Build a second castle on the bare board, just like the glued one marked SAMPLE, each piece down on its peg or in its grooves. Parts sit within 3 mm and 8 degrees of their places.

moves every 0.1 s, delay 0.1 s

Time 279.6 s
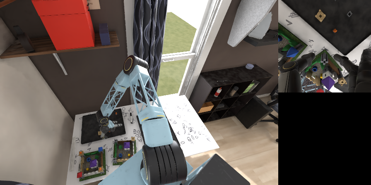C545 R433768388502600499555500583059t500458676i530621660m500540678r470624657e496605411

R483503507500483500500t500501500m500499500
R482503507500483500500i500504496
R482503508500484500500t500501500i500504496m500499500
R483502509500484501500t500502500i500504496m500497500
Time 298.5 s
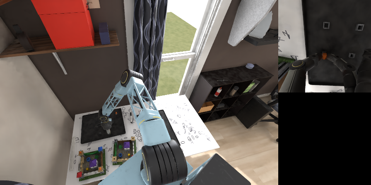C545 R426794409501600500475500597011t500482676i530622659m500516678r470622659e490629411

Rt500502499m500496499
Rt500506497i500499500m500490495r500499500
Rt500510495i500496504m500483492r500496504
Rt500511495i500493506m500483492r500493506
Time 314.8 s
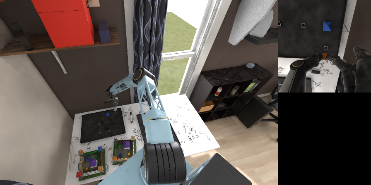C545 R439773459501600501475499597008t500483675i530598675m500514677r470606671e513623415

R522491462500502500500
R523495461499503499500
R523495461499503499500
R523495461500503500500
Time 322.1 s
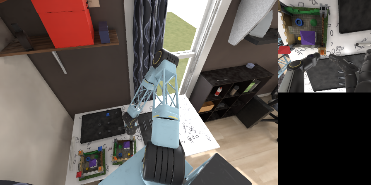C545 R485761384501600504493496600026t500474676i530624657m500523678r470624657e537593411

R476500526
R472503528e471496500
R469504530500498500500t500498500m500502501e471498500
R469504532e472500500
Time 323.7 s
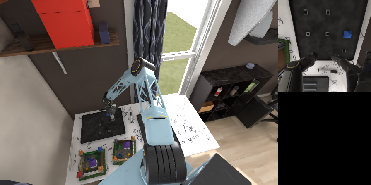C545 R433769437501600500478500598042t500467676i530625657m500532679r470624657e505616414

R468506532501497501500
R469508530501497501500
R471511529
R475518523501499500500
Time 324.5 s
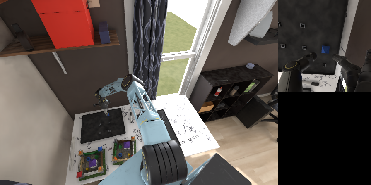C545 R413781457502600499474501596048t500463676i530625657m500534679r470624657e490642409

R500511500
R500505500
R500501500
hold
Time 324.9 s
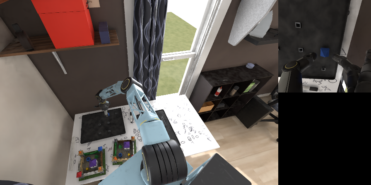C545 R413785457501600500474500596048t500463676i530625657m500534679r470624657e490645409

hold
hold
R500503500t500501500m500499500
R501506501
R501511501t500502500
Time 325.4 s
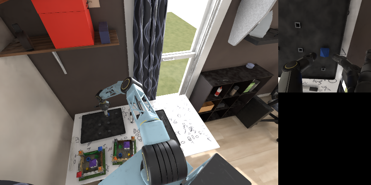C545 R413786457501600500474500596048t500463676i530625657m500534679r470624657e489646409

R502514501500501500500
R501515500
R500513500
R500510500
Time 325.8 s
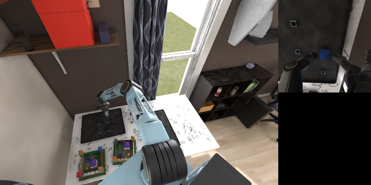C545 R413792457501600500475500597046t500465676i530625657m500534679r470624657e488651407

R501507500
hold
hold
hold
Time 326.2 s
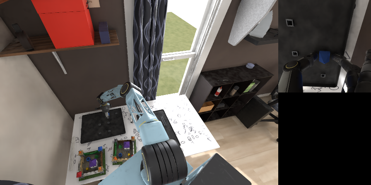C545 R414794457501600500475500597045t500465676i530625657m500534679r470624657e488653407

R500500500t500502500m500497500
Rt500503499m500496499
Rt500507498i500496503m500490497r500497503
Rt500512497i500493506m500483495r500493506
Rt500502501i500501499m500499501r500501499
Rt500499501m500503502
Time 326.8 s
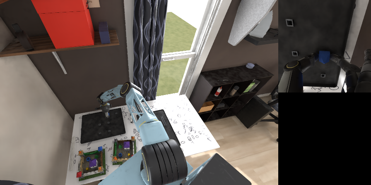C545 R414794457501600500475500597030t500471675i530620661m500524676r470620661e488653407

Rt500503499i500501499m500494499r500501499
Rt500511497i500492506m500483495r500494505
Rt500513496i500492506m500480493r500493506
Ri500492506r500492506
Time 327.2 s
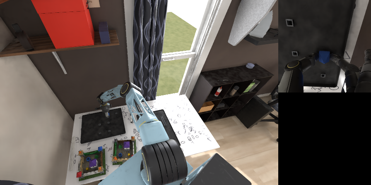C545 R414794457501600500475500597029t500471675i530618662m500524677r470620661e488653407

Rt500513496i500492505r500492506
Ri500492505m500482494r500492506
Ri500492505r500492505
R500499500i500492505r500492505
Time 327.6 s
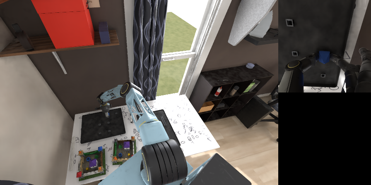C545 R414794457501600500475500597028t500472675i530609668m500524677r470611668e488653407

R500495500i500493504r500494504
R500489500i500492504r500493504
R500481500i500493504r500496502
R501474498
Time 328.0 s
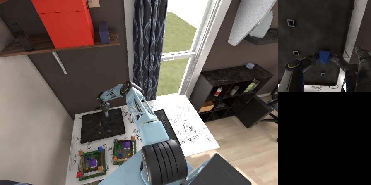C545 R414791457501600500475500597028t500472675i530600673m500524677r470602674e489649408

R502468495i500496502r500498501e508467508
R504465490
R509471477499501500500
R515480465499502500500
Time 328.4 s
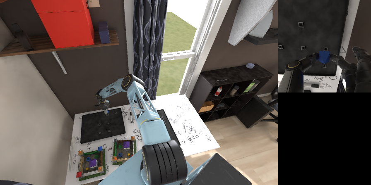C545 R415777454501600501475499597028t500472675i530595676m500524677r470599675e494632412

R518489457500503500500
R519494456500503500500
R518495455499502500500e505471500
R519495456499503499500
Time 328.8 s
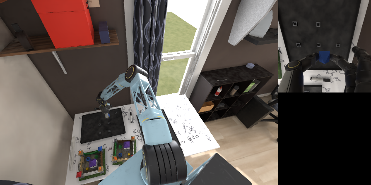C545 R423773436500600502479498598028t500472675i530595676m500524677r470599675e499618413

R519495456499503499500
R519495455499503499500
R519495456499503500500
R519495456499503500500
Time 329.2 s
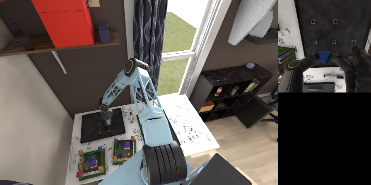C545 R431770417501600502483498599028t500472675i530595676m500524677r470599675e497606411

R519495456499503499500
R519496456499503499500
R519496456500503499500
R518495456e496490497
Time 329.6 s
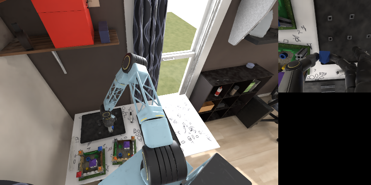C545 R439768398501600502488499599028t500472675i530595676m500524677r470599675e494597408

R517496459499501500500
R516499463499501500500
R513506472
R508512481
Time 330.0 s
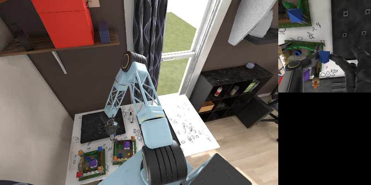C545 R446767381501600502489498599028t500472675i530595676m500524677r470599675e494598409

R505514491
R502511498
R500506500
hold
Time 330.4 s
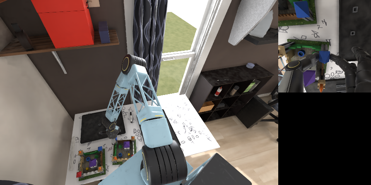C545 R448773378501600501489499599028t500472675i530595676m500524677r470599675e494603410

hold
hold
hold
R501501500500501500500
R502502500500502500500e505505502
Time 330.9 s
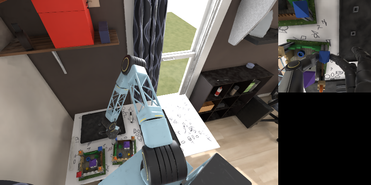C545 R448773378501600501490499599028t500472675i530595676m500524677r470599675e494603410

R501502500
R500502500
R500502499
hold
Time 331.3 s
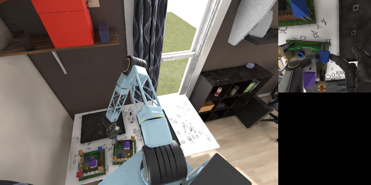C545 R448774378501600501491499600028t500472675i530595676m500524677r470599675e495605410

hold
hold
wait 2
R500501500
hold
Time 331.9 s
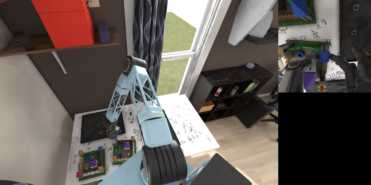C545 R448774378501600501491499600028t500472675i530595676m500524677r470599675e495605410

R500502500
R500502500
R500503500
R500503500
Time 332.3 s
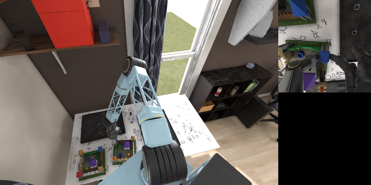C545 R448775378501600501491499600028t500472675i530595676m500524677r470599675e495606410

R500503500
R500502500
R500501500
R500501500
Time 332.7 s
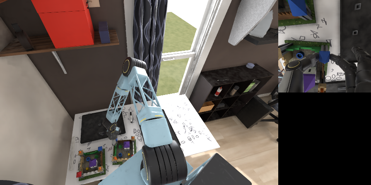C545 R448776378501600501491499600028t500472675i530595676m500524677r470599675e495607411

R500501500
R500502500
hold
R500501500
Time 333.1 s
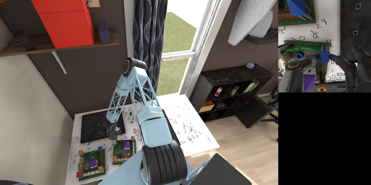C545 R448777378501600501491499600028t500472675i530595676m500524677r470599675e495607411

R500500500
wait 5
Rt500506498m500490497
Rt500501500m500499500
Rt500499500m500501500
hold
Rt500499500m500501500
Rt500499500
Rt500495500i500502499m500505500r500502499
Rt500491500i500515492m500509500r500513492
Ri500520489m500507500r500516490
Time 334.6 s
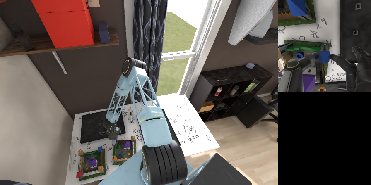C545 R448777378501600501491499600041t500467675i530599674m500530678r470602673e495607411

Rt500496500i500520488r500515490
Ri500515489r500514490
Ri500510492m500501500r500510492
R500497500r500507494
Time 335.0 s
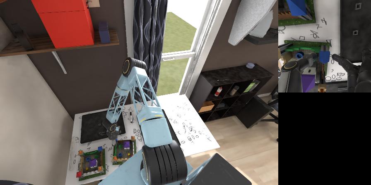C545 R448777378501600501491499600048t500463675i530621660m500534678r470621660e495607411

R500492500i500503497
R500484500i500502498
R500476499r500501499
R500474499e503474495
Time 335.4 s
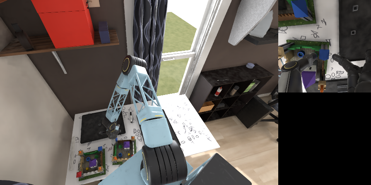C545 R448770378501600501491499600049t500463675i530624657m500535678r470624657e495601409

R500476500
R500484500
R500492500
R500499499
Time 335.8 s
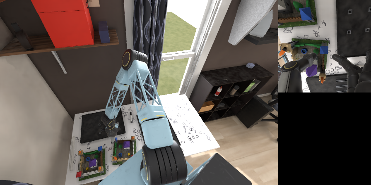C545 R448762378501600501491499600049t500463675i530624657m500535678r470625657e496593408

hold
hold
R500498500e501499501
R500492500e501493501
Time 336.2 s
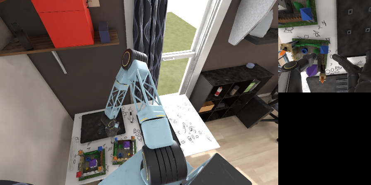C545 R448763378501600501491499600049t500463675i530624657m500535678r470625657e496593408

R500484500e501485501
R500478500e500478500
R500473500e500473499
R500473500e500473499
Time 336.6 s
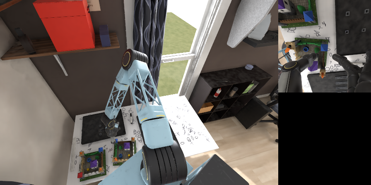C545 R448762378501600501491499600049t500463675i530624657m500535678r470625657e496593408

R500475500e500475499
R500479500e500479500
R500480500e500479500
R500482500e500482500
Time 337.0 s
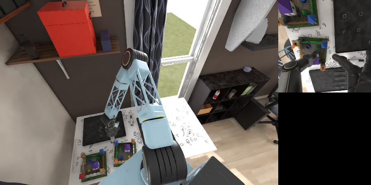C545 R448761378501600501491499600049t500463675i530624657m500535678r470625657e496592408

R500488500e500488502
R500495500
hold
hold
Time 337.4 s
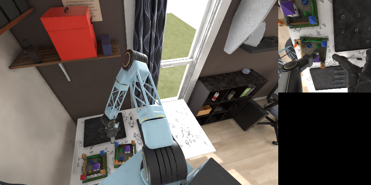C545 R448763377501600501491499600049t500463675i530624657m500535678r470625657e496594408

hold
hold
R502501496501496500500
R504502491503492501500
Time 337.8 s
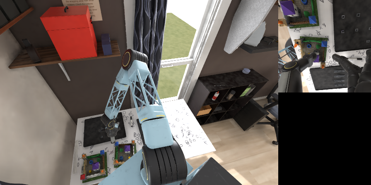C545 R449763377501600502489498599049t500463675i530624657m500535678r470625657e496594408

R506503487505488501500
R507504486506486502500
R507504486506485502500
R507503487507484502500e501513503
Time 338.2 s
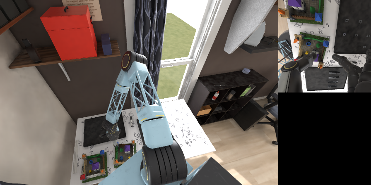C545 R451765371498600510469490595049t500463675i530624657m500535678r470625657e495597409

R506503487507484502500
R505503488506485502500
R505503489506485502500
R505503489506484501500e497514502
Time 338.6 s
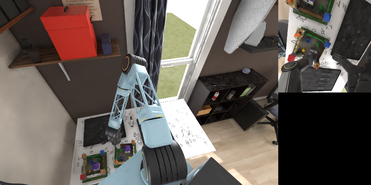C545 R454766367491598518449480583049t500463675i530624657m500535678r470625657e494602410

R505503490507484501500
R505503490507485502500t500501500m500499500
R505503490506485502500t500502500i500499501m500496499r500499501
R505502490506484502500t500500501i500501500m500499500r500501500
